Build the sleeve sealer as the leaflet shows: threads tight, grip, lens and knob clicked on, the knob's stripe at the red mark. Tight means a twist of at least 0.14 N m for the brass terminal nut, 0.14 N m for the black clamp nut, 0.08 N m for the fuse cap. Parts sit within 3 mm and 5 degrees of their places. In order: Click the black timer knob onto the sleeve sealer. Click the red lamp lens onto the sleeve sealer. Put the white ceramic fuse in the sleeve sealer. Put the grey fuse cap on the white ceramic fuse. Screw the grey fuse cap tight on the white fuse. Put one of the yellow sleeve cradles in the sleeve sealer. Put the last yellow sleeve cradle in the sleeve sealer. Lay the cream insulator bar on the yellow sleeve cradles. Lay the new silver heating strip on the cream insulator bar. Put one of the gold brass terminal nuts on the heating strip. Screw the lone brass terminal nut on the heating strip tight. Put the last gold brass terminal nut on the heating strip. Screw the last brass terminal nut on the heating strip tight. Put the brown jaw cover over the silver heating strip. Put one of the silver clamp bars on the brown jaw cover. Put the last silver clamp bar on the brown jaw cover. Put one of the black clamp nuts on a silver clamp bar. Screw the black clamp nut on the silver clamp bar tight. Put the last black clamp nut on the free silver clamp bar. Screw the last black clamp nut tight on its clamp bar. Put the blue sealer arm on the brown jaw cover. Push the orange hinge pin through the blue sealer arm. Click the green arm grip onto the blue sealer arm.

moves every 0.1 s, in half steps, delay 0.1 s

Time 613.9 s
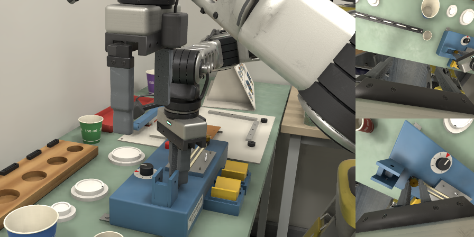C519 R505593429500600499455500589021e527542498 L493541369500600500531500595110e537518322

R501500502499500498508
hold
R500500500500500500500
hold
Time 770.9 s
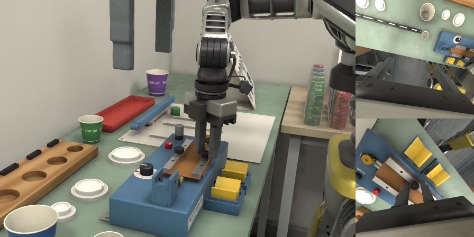C519 R520590454500600500566500425029e531516523 L493524369500600500531500595110e537500322

hold
R500500500500502500490
hold
hold
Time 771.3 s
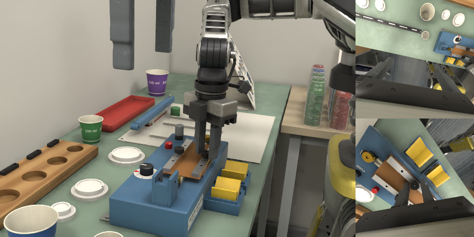C519 R520590454500600500567500426021e531516523 L493524369500600500531500595110e537500322

hold
R499500498500500500497
hold
R499500498500508500500
R502500499500544500500
R502500499500584500500
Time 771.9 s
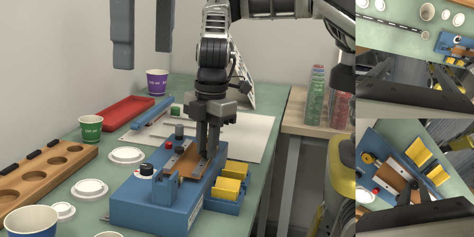C519 R520590454500600500557500418021e531516523 L493524369500600500531500595110e537500322

R501500497500606500500
R499500498500610500500
R500500500500610500500
R500500500500610500500
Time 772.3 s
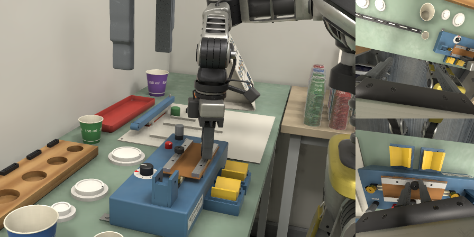C519 R520591454500600500492500400021e532519523 L493524369500600500531500595110e537500322

R500500500500610500500
R498500501500610500500
R498500501500610500500
R498500501500610500500
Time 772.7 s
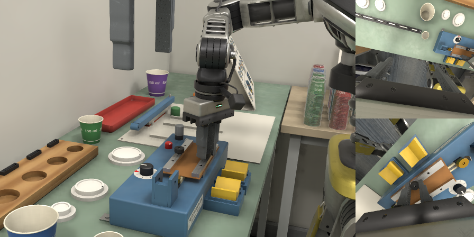C519 R520591454500600500422500437021e532522524 L493524369500600500531500595110e537500322

R499500503500610500500
R499500503500610500500
R499500503500610500500
R501500502500610500500
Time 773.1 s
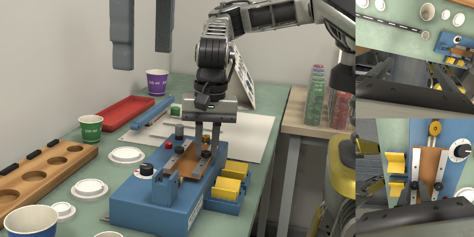C519 R519591454500600500401500512021e534527524 L493524369500600500531500595110e537500322

R501500502500610500500
R501500502500610500500
R502500504500610500500
R504500503500610500500
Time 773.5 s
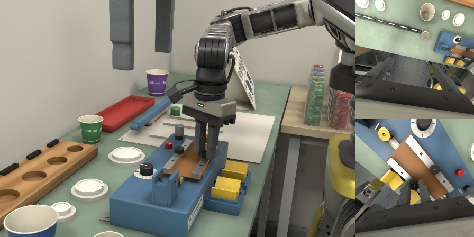C519 R519591454500600500440500580021e535532524 L493524369500600500531500595110e537500322

R504500503499608498500
R504500503499608498500
R503500501502610499500
R504500500502610499500
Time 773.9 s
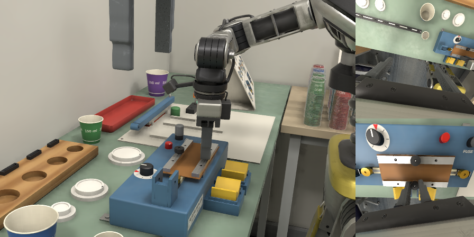C519 R519591454500600500526500597021e538539524 L493524369500600500531500595110e537500322

R504500500499610498500
R504500500499610498500
R504500500500608500500
R504500500500602500500
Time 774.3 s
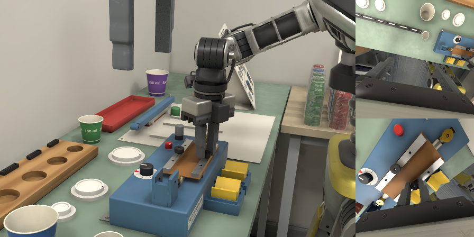C519 R519591454500600500583500556021e540543523 L493524369500600500531500595110e537500322

R504500498500564500500
R504500498499524498500
hold
hold
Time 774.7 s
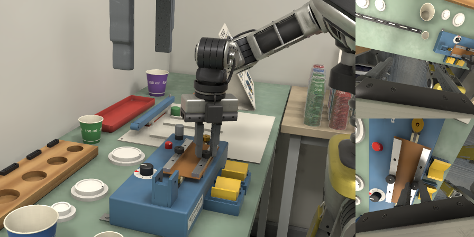C519 R519591454500600500598500520021e542548522 L493524369500600500531500595110e537500322

R504500498500498500508
hold
hold
R500500500
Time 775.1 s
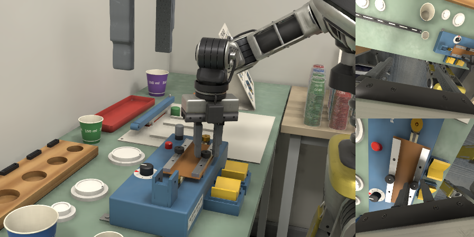C519 R520591454500600500598500520029e543548522 L493524369500600500531500595110e537500322

hold
hold
R500500500500494500500
R500500500500458500500
R500500500500420500500
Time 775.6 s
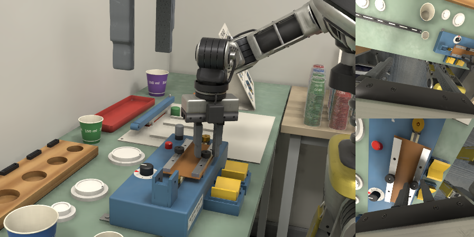C519 R520591454500600500597500526029e542547522 L493524369500600500531500595110e537500322

R498500501500400500500
R500500500500396500500
R500500500500396500500
R498498501500396500500
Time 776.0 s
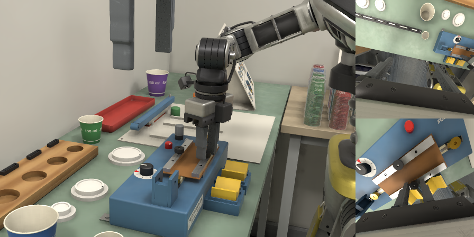C519 R520591454500600500555500583029e540542524 L493524369500600500531500595110e537500322

R498500501500396500500
R500500500500398500500
R502500499500398500500
R499500498500396500500
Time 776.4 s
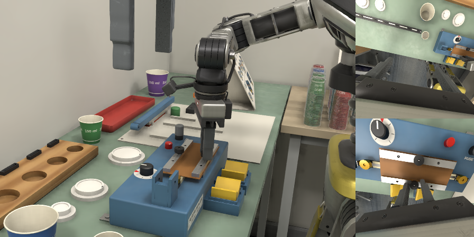C519 R520591454500600500483500599029e537536524 L493524369500600500531500595110e537500322

R499500498500396500500
R500500500500396500500
R500500500499396498500
R500500500500396500500
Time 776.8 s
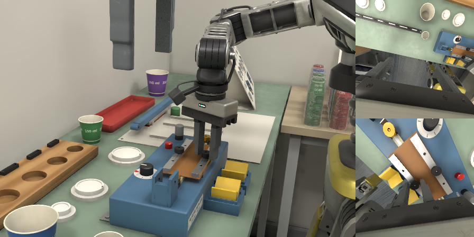C519 R520591454500600500419500559029e535531524 L493524369500600500531500595110e537500322

R500500500500396500500
R502500499500396500500
R500500500500398500500
R500500500500398500500
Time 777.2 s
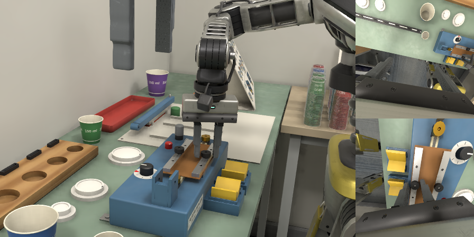C519 R520591454500600500402500478029e533525524 L493524369500600500531500595110e537500322

R500498500500396500500
R500498500500396500500
R500500500500396500500
R500500500500404500500
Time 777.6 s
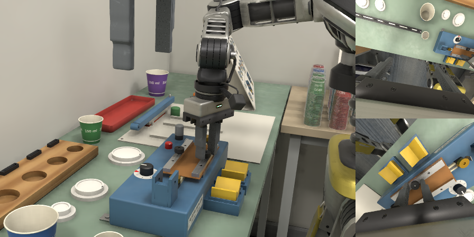C519 R520591454500600500437500422029e532522524 L493524369500600500531500595110e537500322

R500500500500438500500
hold
hold
hold
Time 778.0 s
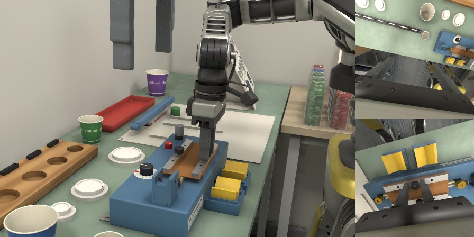C519 R520591454499600500469500405029e532520524 L493524369500600500531500595110e537500322

R500500500500500500490
hold
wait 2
R500500500502500499497
hold
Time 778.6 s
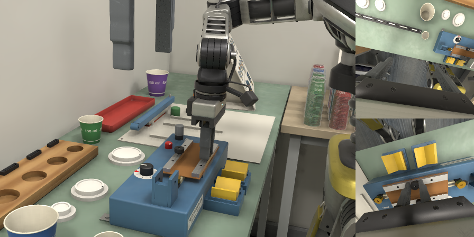C519 R520591454499600500469500405021e532520524 L493524369500600500531500595110e537500322

R500500500500516500500
R500500500500544500500
R501500502500564500500
R501500502500570500500
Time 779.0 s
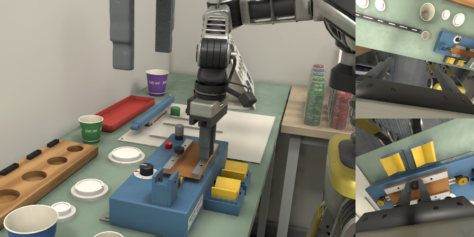C519 R520591454500600500450500413021e532521524 L493524369500600500531500595110e537500322

R501500502500572500500
R501500502500572500500
R501500502500570500500
R501500502500570500500
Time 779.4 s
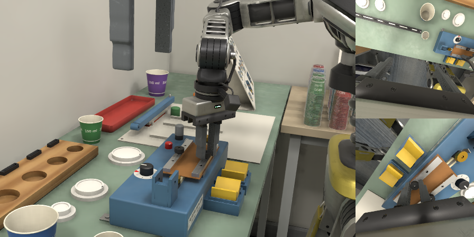C519 R520591454500600500417500444021e533523524 L493524369500600500531500595110e537500322

R501500502500572500500
R501500502500572500500
R501500502500572500500
R501500502500570500500
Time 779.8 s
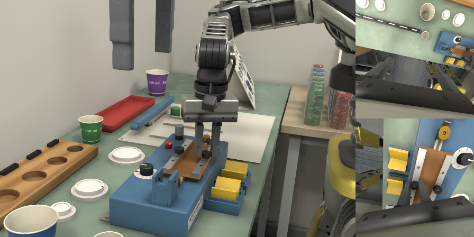C519 R520591454500600500400500493021e533526524 L493524369500600500531500595110e537500322

R501500502500560500500
R501500502500542500500
R500500500500498500500
hold
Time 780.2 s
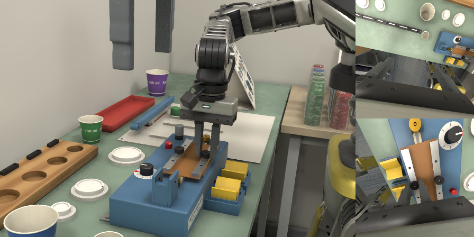C519 R519591454500600500406500535021e534528524 L493524369500600500531500595110e537500322

hold
hold
hold
R500500500500500500490
R500500500500500500490
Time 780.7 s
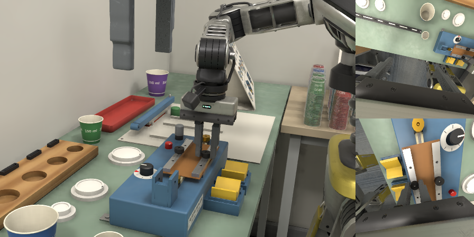C519 R519591454500600500404500528021e534528524 L493524369500600500531500595110e537500322

R500500500500500500490
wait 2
R500500500500502500500
R501500502500506500500
R501500502500508500500
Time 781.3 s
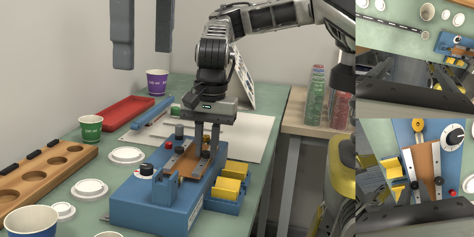C519 R519591454500600500405500530020e534528524 L493524369500600500531500595110e537500322

R502500499500508500500
R502500499500508500500
R500500500500506500500
R500500500500506500500
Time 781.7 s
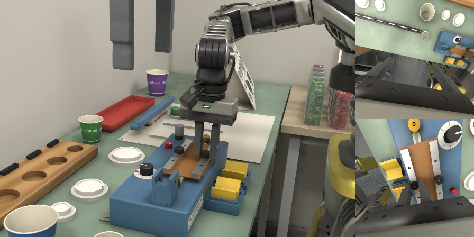C519 R519591454500600500406500534020e534528524 L493524369500600500531500595110e537500322

R500500500500508500500
R500500500500508500500
R500500500500508500500
R500500500500508500500
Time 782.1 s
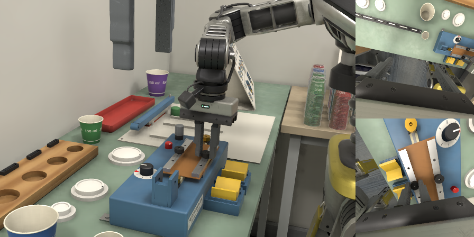C519 R519591454500600500408500539020e534529524 L493524369500600500531500595110e537500322

R500500500500508500500
R500500500500508500500
R501500502500508500500
hold
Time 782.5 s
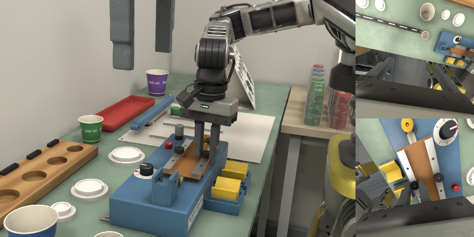C519 R519591454500600500410500544020e534529524 L493524369500600500531500595110e537500322

R501500502500504500500
hold
R501500502500504500500
hold
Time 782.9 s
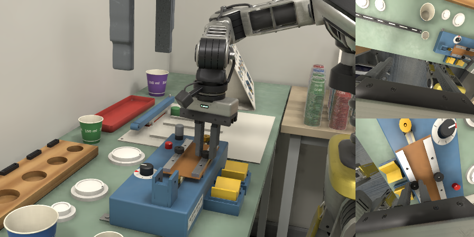C519 R519591454500600500411500546020e535529524 L493524369500600500531500595110e537500322

hold
R501500502500504500500
hold
hold
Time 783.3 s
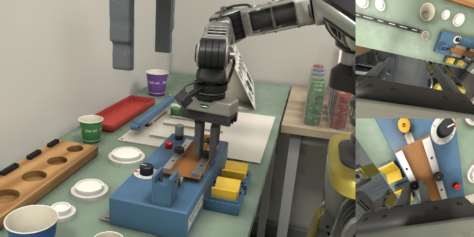C519 R519591454500600500412500548020e535529524 L493524369500600500531500595110e537500322

R501500502500502500500
R501500502500504500500
hold
R501500502500506500500
R501500502500508500500
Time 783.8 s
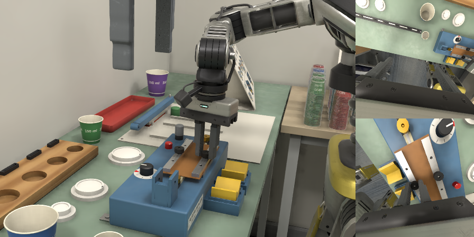C519 R519591454500600500413500549020e535529524 L493524369500600500531500595110e537500322

hold
R501500502500504500500
hold
R501500502500504500500
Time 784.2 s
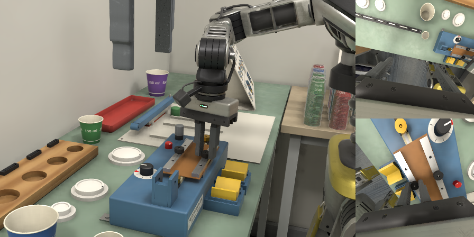C519 R519591454500600500415500552020e535530524 L493524369500600500531500595110e537500322

hold
R501500502500504500500
hold
R501500502500504500500
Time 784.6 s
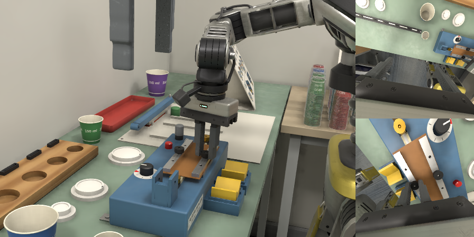C519 R519591454500600500416500554020e535530524 L493524369500600500531500595110e537500322

hold
R501500502500504500500
hold
hold
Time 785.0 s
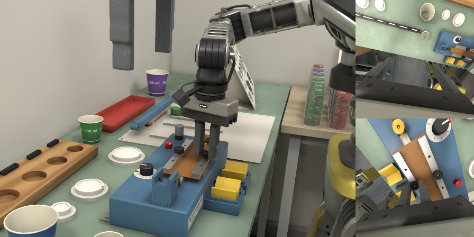C519 R519591454500600500416500555020e535530524 L493524369500600500531500595110e537500322

R501500502500504500500
hold
R501500502502504499500
hold
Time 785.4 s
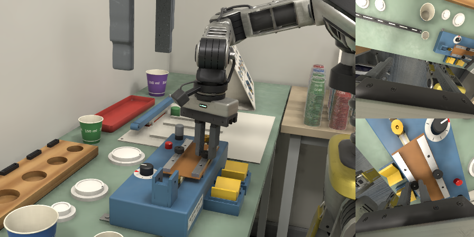C519 R519591454500600500417500556020e535530524 L493524369500600500531500595110e537500322

R501500502500504500500
hold
R501500502500504500500
hold
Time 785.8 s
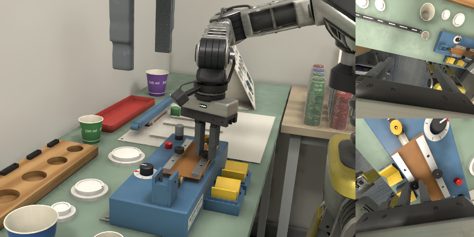C519 R519591454500600500418500558020e535530524 L493524369500600500531500595110e537500322

R501500502500504500500
hold
R501500502500504500500
R501500502502504499500
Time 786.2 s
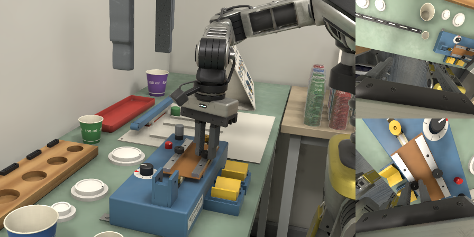C519 R519591454500600500419500559020e535530524 L493524369500600500531500595110e537500322

R501500502502506499500
R501500502500508500500
hold
R500500500500498500500
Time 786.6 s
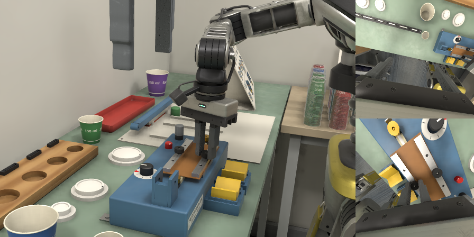C519 R519591454500600500421500562020e535530524 L493524369500600500531500595110e537500322

hold
hold
hold
hold
R500500500500498500516
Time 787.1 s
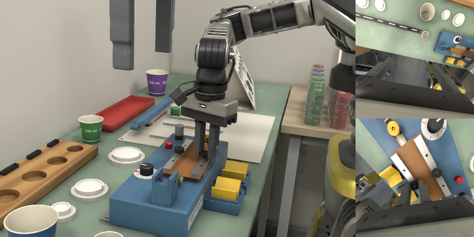C519 R519591454500600500421500561020e535530524 L493524369500600500531500595110e537500322

hold
R500500500500500500500
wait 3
R500494500
R500478500
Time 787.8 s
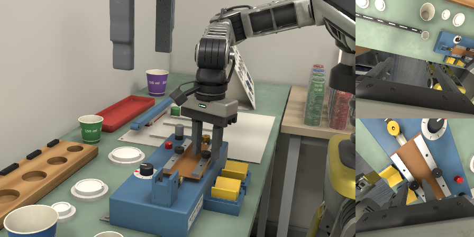C519 R519591454500600500421500561036e535530524 L493524369500600500531500595110e537500322

R497462508
R493458533500496500500
R487466561500492500500
R482480582500492500500
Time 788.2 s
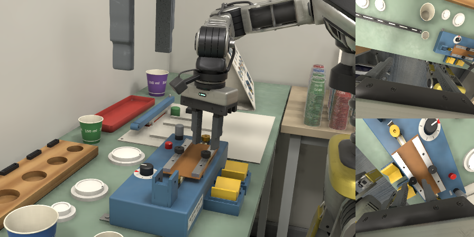C519 R519584457500600500420500560036e535527527 L493524369500600500531500595110e537500322

R480494590500492500500
R478500591500490500500
R480502590500490500500
R479502593502490499500
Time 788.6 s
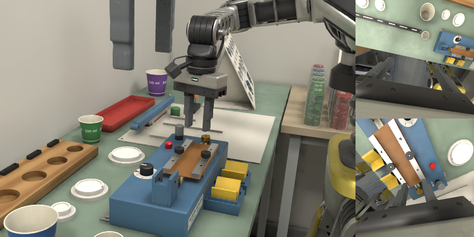C519 R515582475500600500416500555036e543523542 L493524369500600500531500595110e537500322

R479502593502490499500
R480500590500490500500
R479498588500490500500
R477498589500492500500
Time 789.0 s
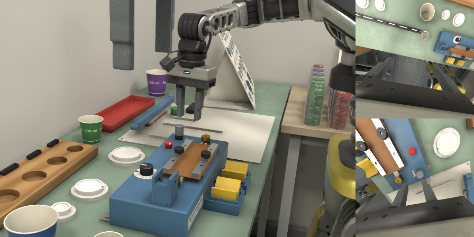C519 R510582495500600500412500548036e553521552 L493524369500600500531500595110e537500322

R477500589500492500500
R477500589500490500500
R479500588502490499500
R480498590502490499500
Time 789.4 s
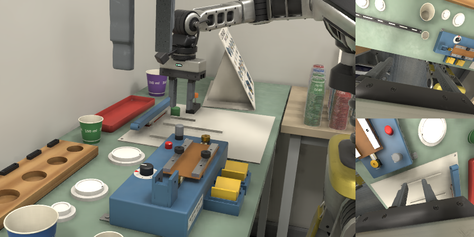C519 R505582514500600499409500542036e562519559 L493524369500600500531500595110e537500322

R481498592501490502500
R481498592501490502500
R481500592500490500500
R477502589500490500500
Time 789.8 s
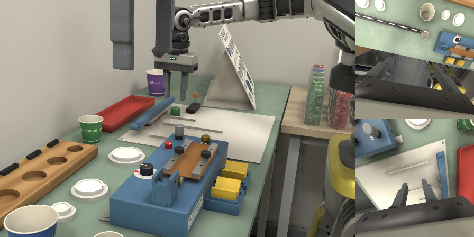C519 R501582533500600500406500535036e567518562 L493524369500600500531500595110e537500322

R474506588500492500500
R468514585
R464522582
R461528580
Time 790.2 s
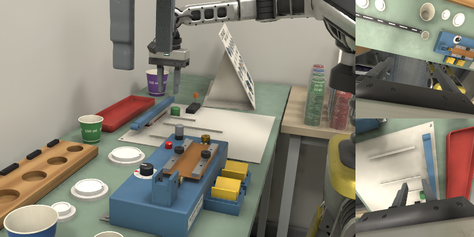C519 R496583552500600499405500530036e567518562 L493524369500600500531500595110e537500322

R461534572
R468542555
R480548535
R490544519
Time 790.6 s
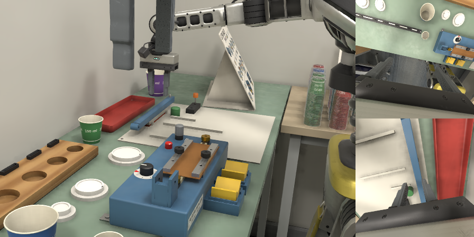C519 R488591568501600499405501530036e556523554 L493524369500600500531500595110e537500322

R497532506
R498518501
R500508500
hold
